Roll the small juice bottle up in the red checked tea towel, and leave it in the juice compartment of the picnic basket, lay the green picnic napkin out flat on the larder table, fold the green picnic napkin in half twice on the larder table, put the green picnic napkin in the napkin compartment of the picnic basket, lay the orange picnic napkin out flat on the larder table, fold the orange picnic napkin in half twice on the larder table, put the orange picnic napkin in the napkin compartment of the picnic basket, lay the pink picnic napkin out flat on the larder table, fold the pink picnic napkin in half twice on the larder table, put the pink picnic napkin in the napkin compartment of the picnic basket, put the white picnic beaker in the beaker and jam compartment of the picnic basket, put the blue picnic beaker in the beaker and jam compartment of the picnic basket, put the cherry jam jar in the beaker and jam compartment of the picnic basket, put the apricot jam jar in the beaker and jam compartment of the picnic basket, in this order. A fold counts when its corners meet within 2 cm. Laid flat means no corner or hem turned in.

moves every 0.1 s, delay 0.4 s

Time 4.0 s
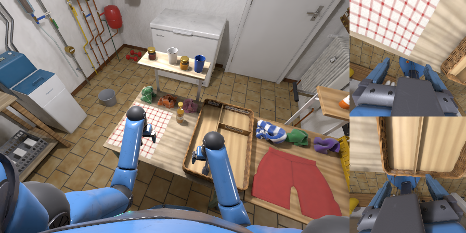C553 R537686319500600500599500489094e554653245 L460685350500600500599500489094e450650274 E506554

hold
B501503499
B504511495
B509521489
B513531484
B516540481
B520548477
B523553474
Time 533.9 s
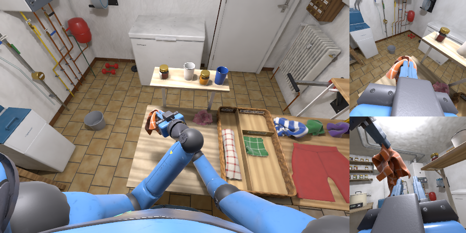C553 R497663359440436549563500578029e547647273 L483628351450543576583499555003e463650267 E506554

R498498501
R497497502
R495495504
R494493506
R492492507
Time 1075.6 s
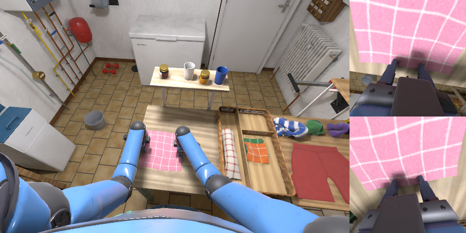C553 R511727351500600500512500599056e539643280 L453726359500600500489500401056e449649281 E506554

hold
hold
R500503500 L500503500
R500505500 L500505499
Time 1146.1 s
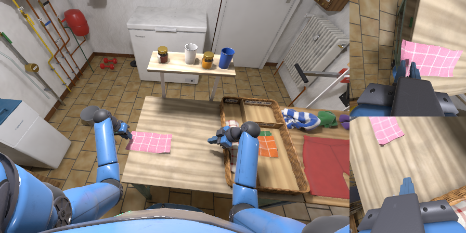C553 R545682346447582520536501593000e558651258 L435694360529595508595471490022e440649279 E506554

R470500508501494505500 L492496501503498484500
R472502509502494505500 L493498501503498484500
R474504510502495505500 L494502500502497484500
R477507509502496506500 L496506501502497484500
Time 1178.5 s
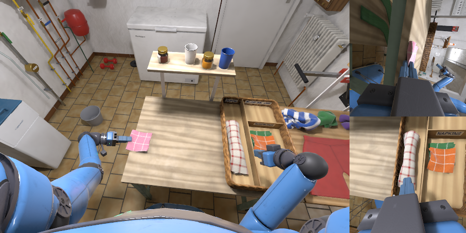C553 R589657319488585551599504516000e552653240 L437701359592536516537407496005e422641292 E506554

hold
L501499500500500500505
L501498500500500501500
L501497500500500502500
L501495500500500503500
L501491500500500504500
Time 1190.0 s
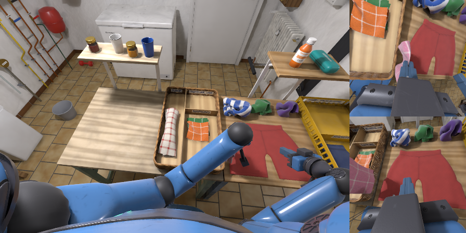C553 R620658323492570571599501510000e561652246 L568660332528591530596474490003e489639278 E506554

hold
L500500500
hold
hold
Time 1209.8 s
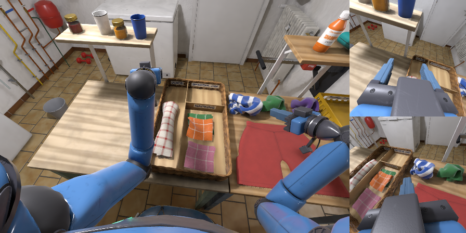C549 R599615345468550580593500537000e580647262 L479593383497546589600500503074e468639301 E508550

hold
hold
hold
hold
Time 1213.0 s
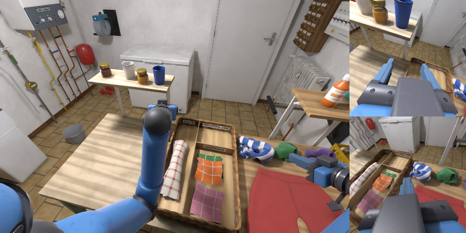C540 R607618334475550583596500529000e581650254 L491595382504546589600500495074e473641301 E513541

hold
hold
hold
hold
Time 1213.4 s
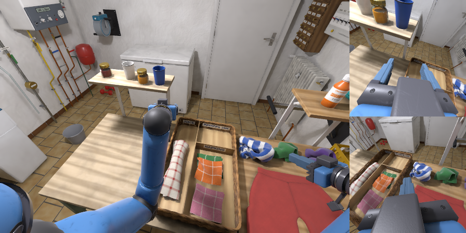C540 R607618334475550583596500529000e582650254 L491595382504546589600500495074e473641301 E513541

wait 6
R500497500 L500497500
R500491500e500492500 L500491500e500492500
R500485500e499484499 L500485500e499485498
R500484499e498483499 L500484499e499484498
R499489499e499489499 L499489499e499489499
hold
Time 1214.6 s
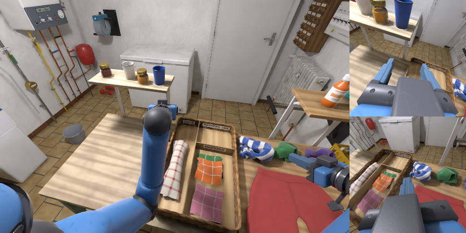C540 R607617334475550583596500529000e582649254 L491595382504546589600500495074e474641302 E513541

hold
hold
hold
hold
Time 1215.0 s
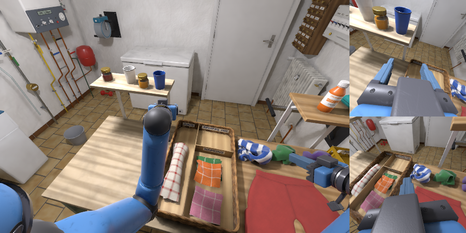C540 R607618334475550583596500529000e582650254 L491595382504546589600500495074e473641301 E513541

B500500497
B499500484
B499500467
B499500455
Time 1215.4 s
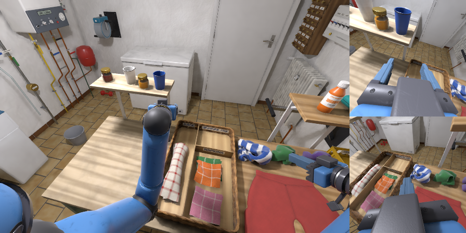C540 R607618334475550583596500529000e581649254 L491595382504546589600500495074e473641301 E513541

B499500452
B499500460
B499500476
hold
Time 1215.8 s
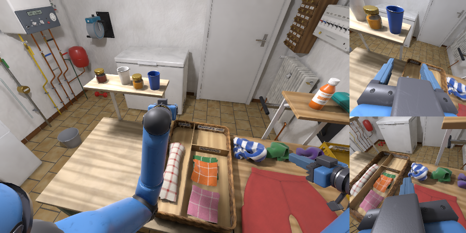C540 R607618334475550583596500529000e583650252 L491595382505546589600500495074e475641302 E513541

hold
hold
L501500500
hold
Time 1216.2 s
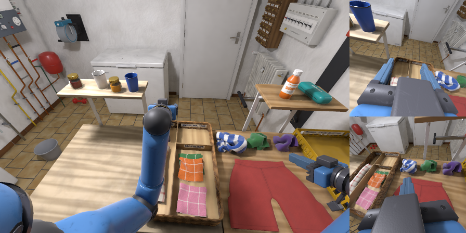C540 R607618334475550583596500529000e581650254 L491595382504546589600500495074e473641302 E513541

R501500499
hold
hold
hold
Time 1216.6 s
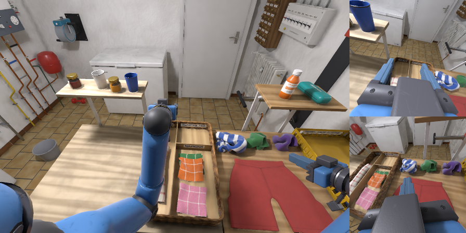C540 R607618334475550583596500529000e582650254 L491595382504546589600500495074e474641301 E513541

hold
L499499500500500500505
L497498500
L491494502501498500500
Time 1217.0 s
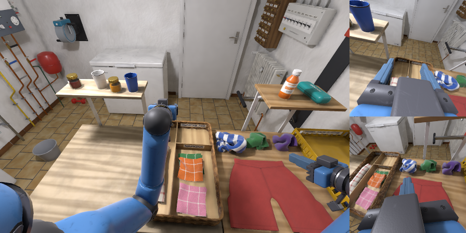C540 R607618334475550583596500529000e582650254 L491595382504546589600500495074e473641301 E513541

L484490505503496500497
L477485508504495500500
L471482509504494500500
L469480510504494500500
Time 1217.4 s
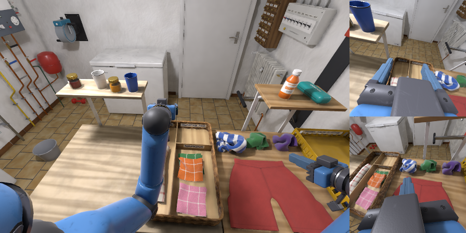C540 R607618334475550583596500529000e581650254 L489594382503546589600500496079e473641302 E513541

L469480510504494500500
L468480511504493500500
L466480511503493501500
L466482512501494500500
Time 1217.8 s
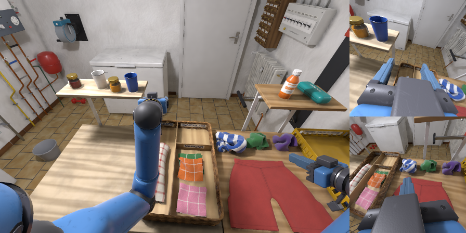C540 R607618334475550583596500529000e582650254 L479588386497541591600500504076e471639306 E513541

L466484513499494499500
L465486514498494499500
L465487514496494499500
L464488514495494499500
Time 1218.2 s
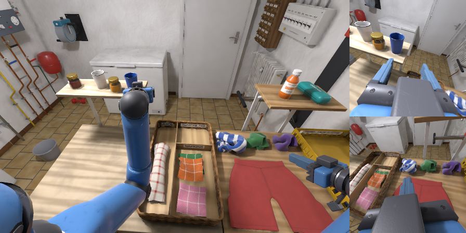C540 R607618334475550583596500529000e582650254 L465579391488537592599500513076e466635313 E513541

L463489514495494499500
L464489514495494499500
L465489514494494498500
L466490514494495498500
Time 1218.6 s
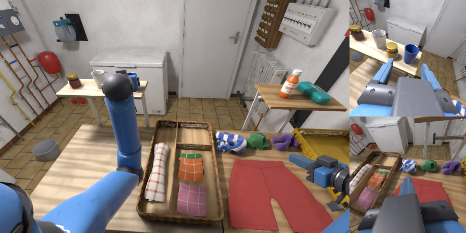C540 R607618334475550583596500529000e582650254 L447572398479542588597499523076e457625326 E513541

L468492514495495498500
L472496514494495498500
L475500514493496498500
L479503513493497498500
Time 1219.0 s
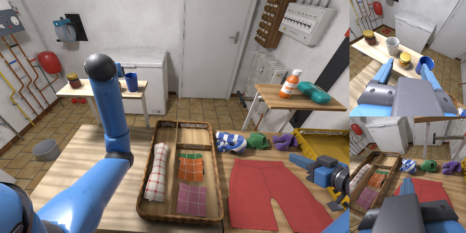C540 R607618334475550583596500529000e582650254 L433568404473549583595499531076e450617332 E513541

L482505513494498497500
L482506513494498497500
L482505512494497497500
L486504509495498498500
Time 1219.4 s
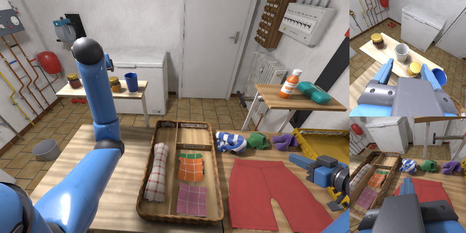C540 R607618334475550583596500529000e582650254 L420568411470560574593500538076e441607338 E513541

L490504506496499499500
L494502504498499499500
L497501502
hold
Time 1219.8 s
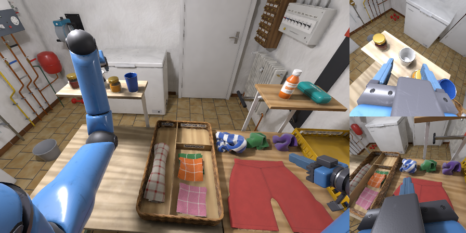C540 R607618334475550583596500529000e582650254 L413570416470567568591499541076e437602339 E513541

hold
hold
L500500500499500500500
L500501501
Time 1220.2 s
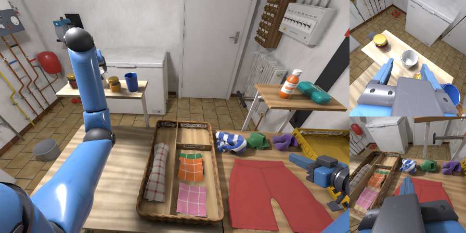C540 R607618334475550583596500529000e582650254 L411571418470569566591500541076e435600340 E513541

L499503503
L498507505499500499500
L497510508498500499500
L496512510498500499500
L496513511498500499500
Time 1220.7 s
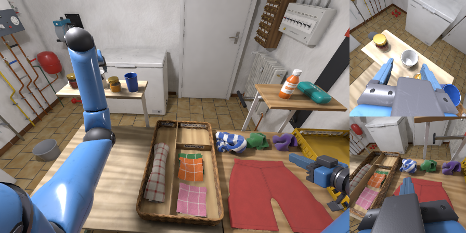C540 R607618334475550583596500529000e582650254 L411572419470570565591500541076e435600340 E513541

L496513511497500499500
L496511509498500499500
L496510507498500499500
L497510507498500499500
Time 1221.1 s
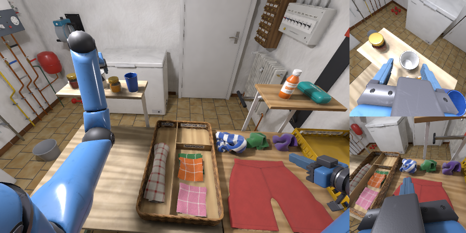C540 R607618334475550583596500529000e582650254 L409577422471572563591500542076e435600340 E513541

L497509507498500499500
L497509507498500499500
L497509506498501499500
L498507505
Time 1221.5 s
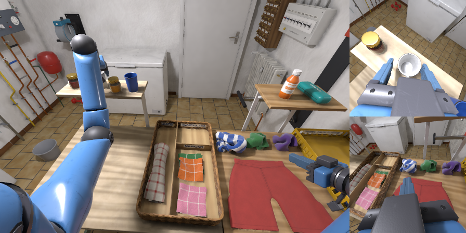C540 R607618334475550583596500529000e582650254 L408582427472575560591500542076e434599340 E513541

L498505504499500499500
hold
L499501501
hold
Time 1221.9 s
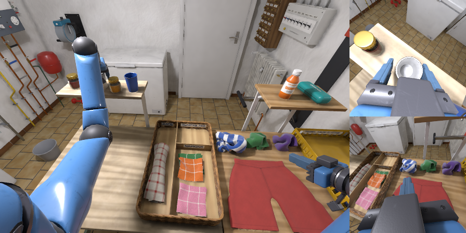C540 R607618334475550583596500529000e582650254 L406586430474577558591500541076e433598341 E513541

hold
hold
L500499499500500500497
hold
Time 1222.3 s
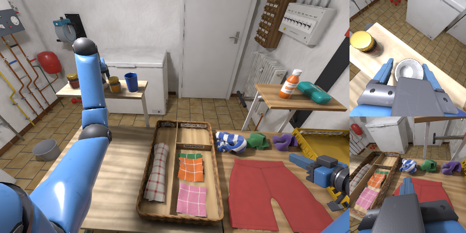C540 R607618334475550583596500529000e582650254 L406587431474578558591500541076e433597341 E513541

hold
L500500500
L500500500500500500497
hold
L500500500500500500497
hold
L500499500500500500497
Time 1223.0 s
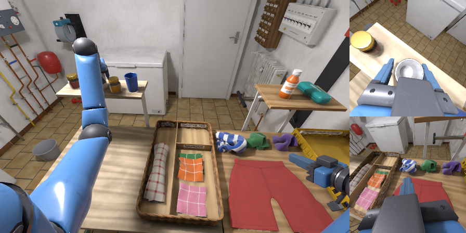C540 R607618334475550583596500529000e582650254 L406587431474578558591500541073e433597341 E513541

hold
L500500499500500500497
hold
L499500500500500500497
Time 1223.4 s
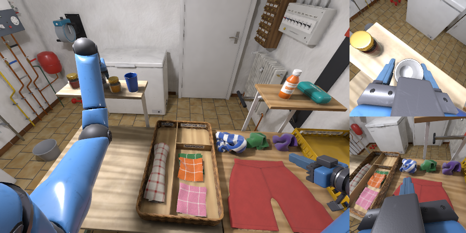C540 R607618334475550583596500529000e582650254 L406587431474578558591500541067e433597341 E513541

L499500500
L500500500500500500497
L500500500500500500497
L500500500500500500497
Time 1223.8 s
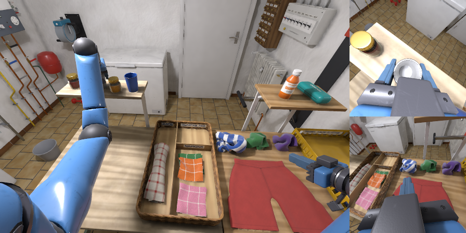C540 R607618334475550583596500529000e582650254 L406587431474578558591500541061e433597341 E513541

L500500500500500500497
L500500500500500500497
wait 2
L500499499500500500497
hold
L499495500
L500491500
L500486500
L500483500
L500481500
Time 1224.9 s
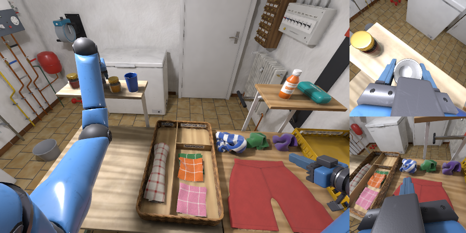C540 R607618334475550583596500529000e582650254 L406587431474578557591500541061e433597341 E513541

L500479500
L501479500
L503479501500501500500
L507478501500503500500
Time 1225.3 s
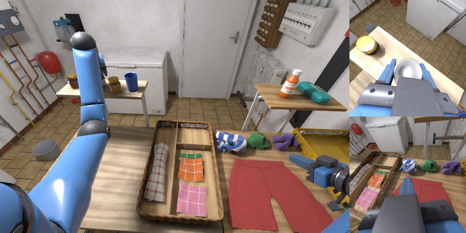C540 R607618334475550583596500529000e582650254 L406582431474578557591500541061e433593342 E513541

L511476501500504500500
L516476502500504500500
L521479503500505500500
L528486503500507500500
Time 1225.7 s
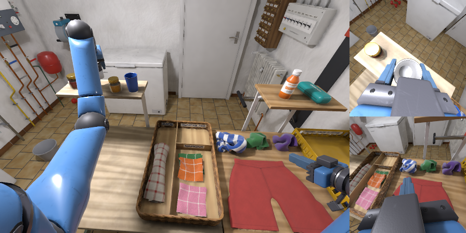C540 R607618334475550583596500529000e582650254 L406573431474578558591500541061e432586344 E513541

L534492502500508500500
L540495502500509500500
L544496502500509500500
L546498502500510500500
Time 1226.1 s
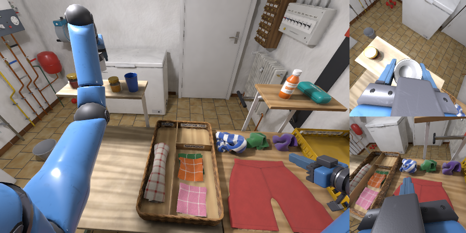C540 R607618334475550583596500529000e582650254 L415562432479578559594500533061e436577347 E513541

L546499502500510500500
L543501501500509500500
L541502500500508500500
L541504498500508499500
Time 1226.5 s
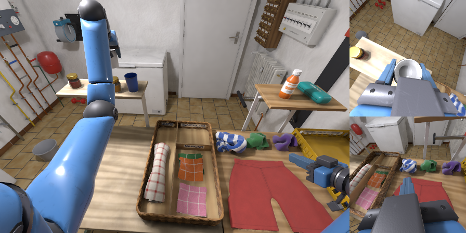C540 R607618334475550583596500529000e582650254 L430561433486578561598500522061e443577347 E513541

L542505496500508499497
L544506496500508500500
L545507497500508500500
L542509497500508500500
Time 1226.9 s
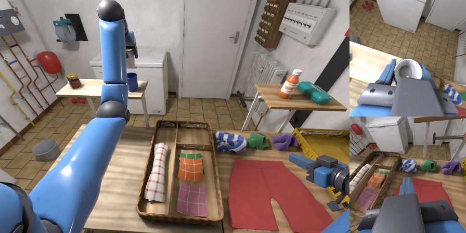C540 R607618334475550583596500529000e582650254 L452561434496578563600500506061e454579347 E513541

L538513496500507500500
L535521496500505500500
L533528496500504500500
L533534496500504499500
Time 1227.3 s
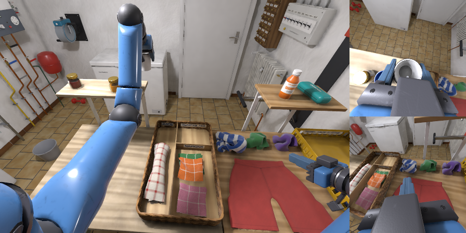C540 R607618334475550583596500529000e582650254 L472565432504578563600500494061e464582346 E513541

L532536496500504499500
L530535496500503500500
L530533495500503500500
L530535495500503500500
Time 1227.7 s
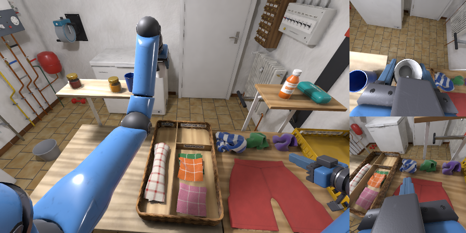C540 R607618334475550583596500529000e582650254 L486573431508578562599500487061e470588343 E513541

L531537496500503500500
L531537495500504500500
L531537494500504500500
L528535495501503500500
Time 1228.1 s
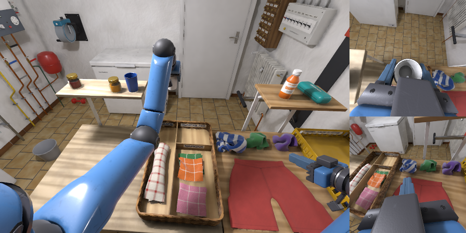C540 R607618334475550583596500529000e582650254 L501591428512578562598500481061e477602336 E513541

L526534496501503500500
L524534496500503500500
L521535497
L519533499500502499500
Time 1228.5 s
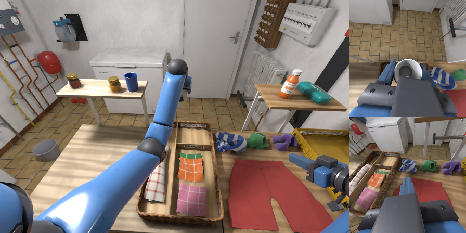C540 R607618334475550583596500529000e582650254 L515608426515578561597500476061e482610330 E513541

L517531500
L516528499500501500500
L516527499500502500500
L516528500
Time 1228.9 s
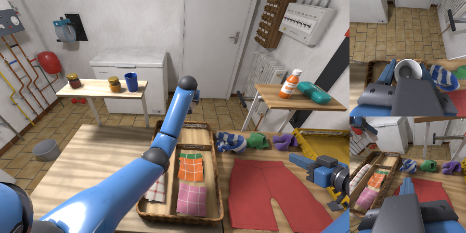C540 R607618334475550583596500529000e582650254 L525622425517578561596500473061e484614326 E513541

L516530500500501500500
L515529501500502500500
L514526501
L511519501
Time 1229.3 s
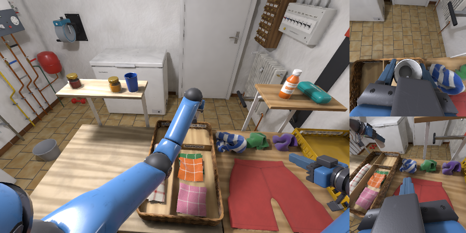C540 R607618334475550583596500529000e582650254 L532635425519578560596500471061e486616323 E513541

L507513500
L504507499
L502503499500501500500
hold
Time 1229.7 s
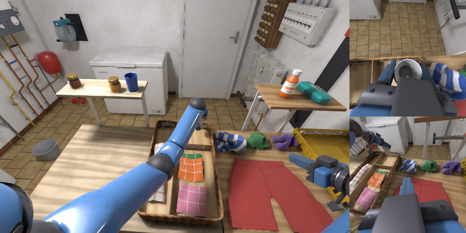C540 R607618334475550583596500529000e582650254 L539648426520578559595500469061e488616322 E513541

hold
L499500500
L500502500
L500505500
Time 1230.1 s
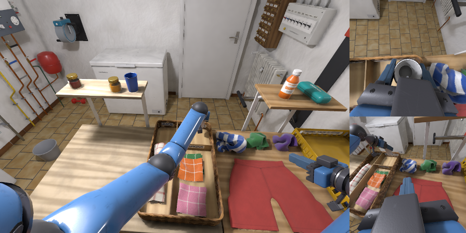C540 R607618334475550583596500529000e582650254 L541653426520578559595500468061e489615322 E513541

L501508500
L501514500
L502519501
L501520501
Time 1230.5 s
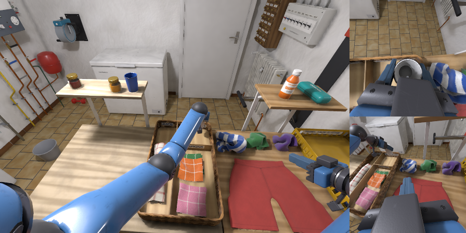C540 R607618334475550583596500529000e582650254 L541653426520578559595500468061e489615323 E513541

L501519500
L501517500
L501516500501500500500
L501515500
